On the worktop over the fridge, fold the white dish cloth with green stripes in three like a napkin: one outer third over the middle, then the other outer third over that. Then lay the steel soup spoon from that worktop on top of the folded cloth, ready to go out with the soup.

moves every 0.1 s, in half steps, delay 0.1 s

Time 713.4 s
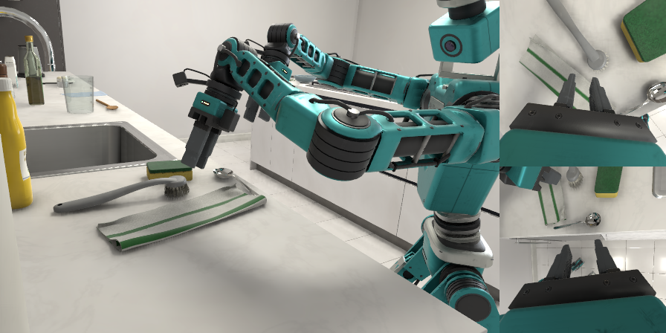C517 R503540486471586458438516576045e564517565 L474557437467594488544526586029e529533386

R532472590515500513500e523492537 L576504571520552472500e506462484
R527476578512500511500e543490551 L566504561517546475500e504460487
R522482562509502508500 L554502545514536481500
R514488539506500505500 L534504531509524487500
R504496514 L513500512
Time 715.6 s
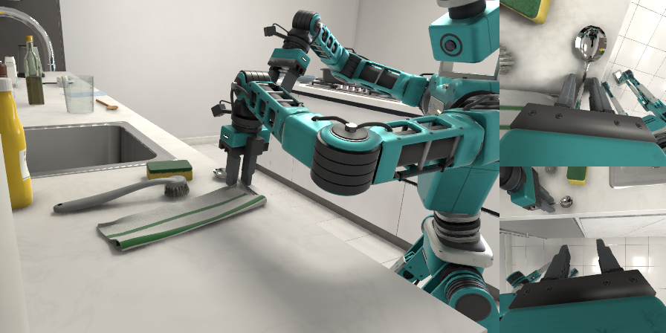C517 R511533508461587468437500578051e574514578 L492574457490598514581500558026e529536385

L500500500500498500497
hold
L500500500500500500497
hold
L500500500500500500497
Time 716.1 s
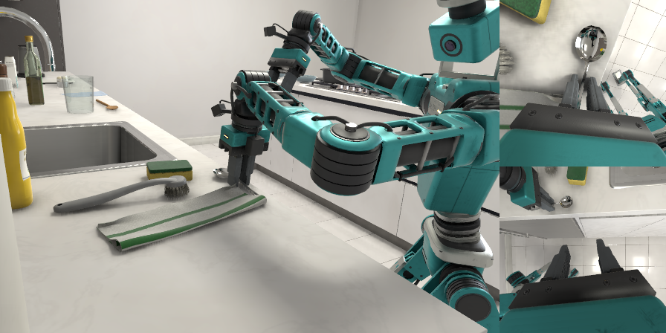C517 R511533508461587468437500578051e574514578 L492574457490598514581500559020e529536385

hold
L500500500500500500497
hold
L500500500500500500497
hold
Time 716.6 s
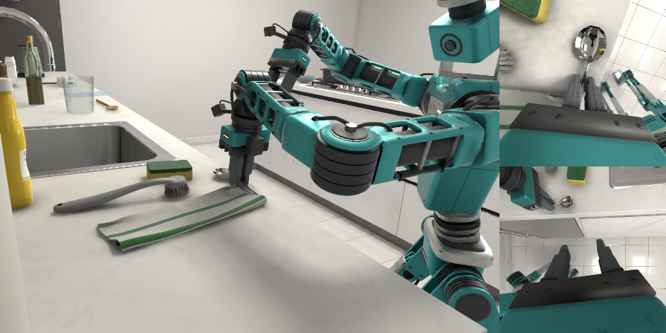C517 R511533508461587468437500578051e574514578 L492574457490598514581500559011e529536385

L500500500500500500497
hold
L500500500500500500497
hold
hold
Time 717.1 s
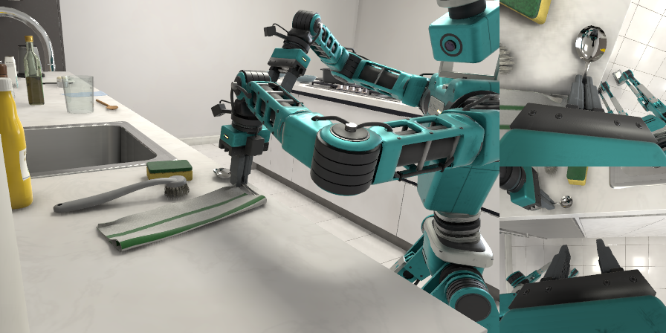C517 R511533508461587468437500578051e574514578 L492574457490598514581500559006e529536385

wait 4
L498476496
L497448492
L494428486
L490424481
L486436471500484500500e504464493
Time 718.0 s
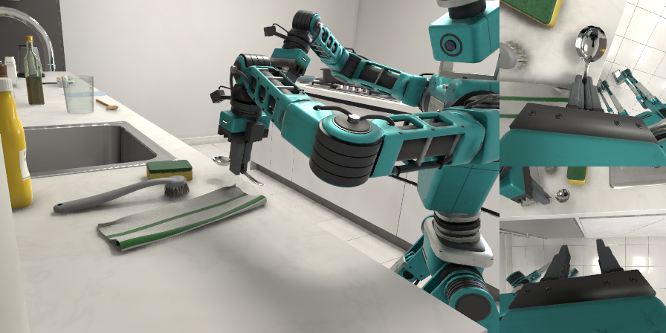C517 R511533508461587468437500578051e574514578 L491562455490598514581500559006e529531386

L482454463499466501500
L481472459500452500500
L479486457500442500500
L476494455500438500500
L474498450500438500500
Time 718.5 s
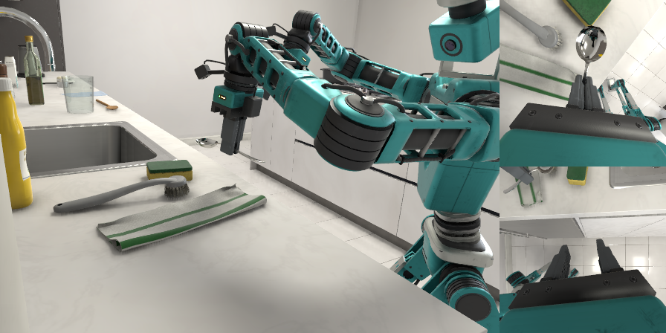C517 R511533508461587468437500578051e574514578 L485552444485598509551500586006e531526382

L476500449500438500500
L476500449500438500500
L474500450500438500500
L477500450499438499500
L476502449497438500500e504492496
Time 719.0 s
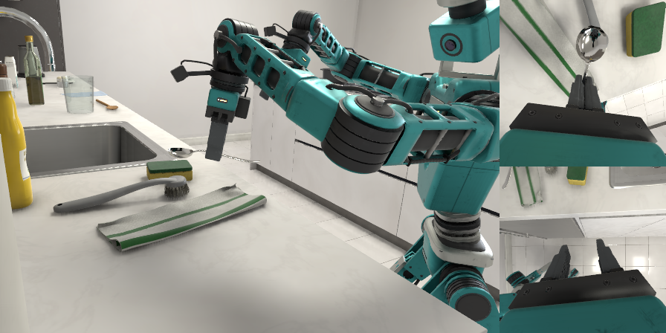C517 R511533508461587468437500578051e574514578 L478552430483599499493499600006e532526379

L476504449499440501500e505486491
L477512447500444500500e506486490
L477528447500450500500e508496488
L479538454500464500500
L482538463499478501500
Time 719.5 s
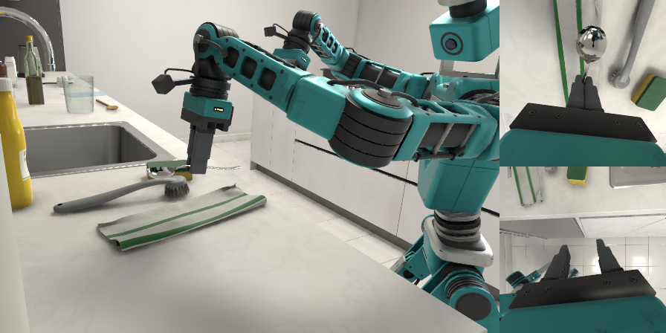C517 R511533508461587468437500578051e574514578 L472557416486599490443500582006e534525376

L492524479499490501500
L497508495
L499500501500500500500
hold
L500502500
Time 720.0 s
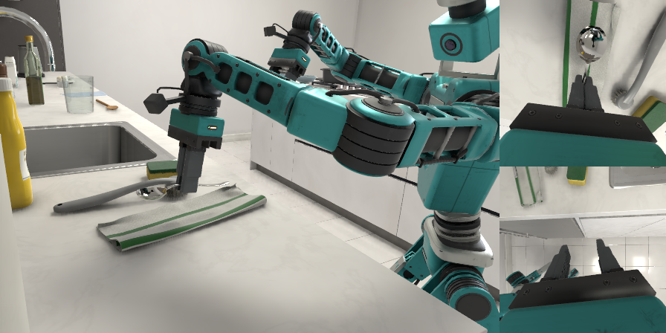C517 R511533508461587468437500578051e574514578 L470561412487598489438500578006e534526376

L499516504
L498532506501498501500
L498540506
L497536503
L499530501
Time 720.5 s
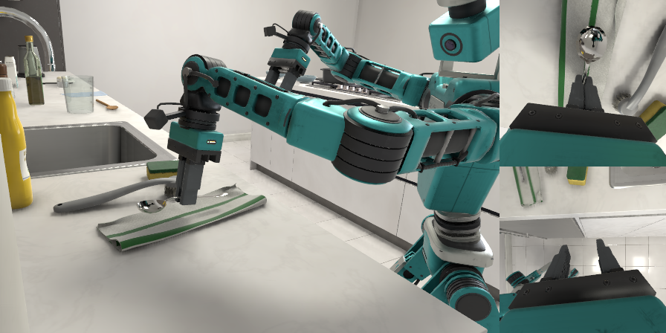C517 R511533508461587468437500578051e574514578 L469569413486598489437499578006e534529375

L500524500
L500514500
hold
hold
L500500500500500500516
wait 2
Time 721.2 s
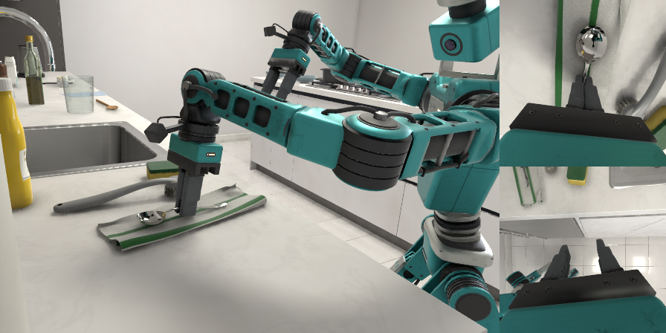C517 R511533508461587468437500578051e574514578 L469572413486598489437499578006e535531375

hold
hold
hold
hold
hold
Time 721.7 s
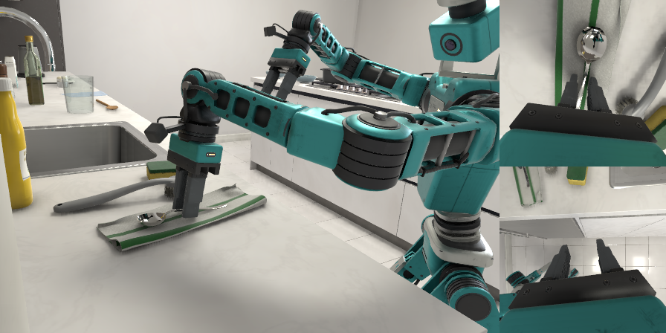C517 R511533508461587468437500578051e574514578 L469572413486598489437499578022e535531375

L500496500500500500503
L503474503
L509450505500500500509
L519430506
L530422505500500500514
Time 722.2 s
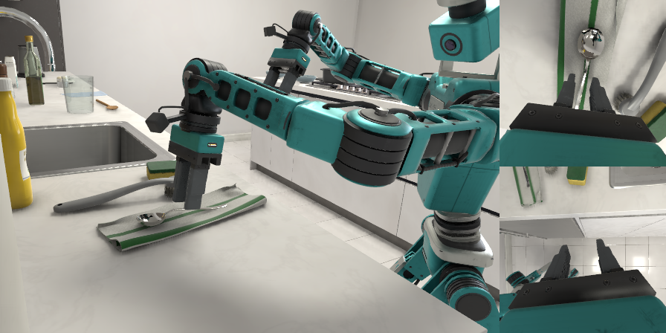C517 R511533508461587468437500578051e574514578 L471565414486598489437499578034e535527375

L544420505e511464488
L554422500500500500519e519454479
L558424498e526444477
L558430498500500497513e527440481
L548440500e522454487
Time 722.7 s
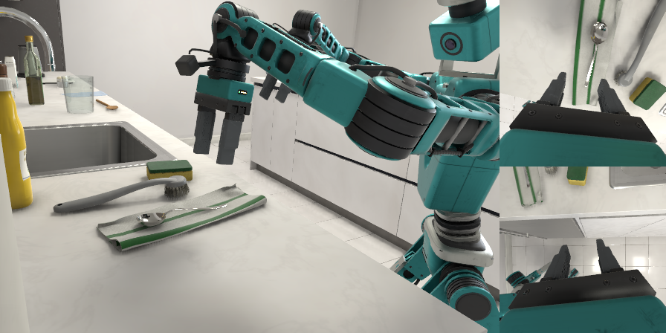C517 R511533508461587468437500578051e574515578 L484543414485598489437499578066e540514370

L537454501e518464492
L521476500
hold
hold
hold
